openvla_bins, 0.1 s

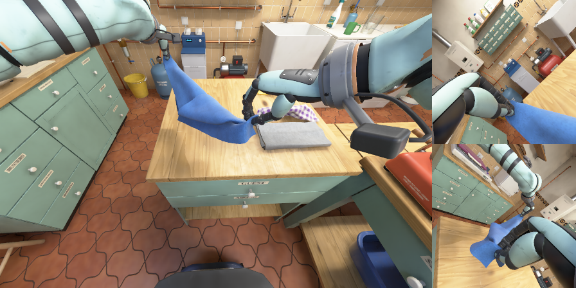R 68 -45 262, -22 47 85, -71 -68 19, 0, tips 12 36 102, 14 50 105, 4 47 104. L -161 -292 473, -3 31 95, 4 95 -31, 0, tips 11 -35 105, 15 -36 103, 5 -41 107. Base. Head -3 34. Camera 1240, 1 -64 -77

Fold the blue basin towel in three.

128 128 130 128 129 129 0 128 128 128 128 128 128 128 128 128 129 127 123 129 128 128 0 128 128 128 128 128 128 128 128 128 128 128 128 128 128
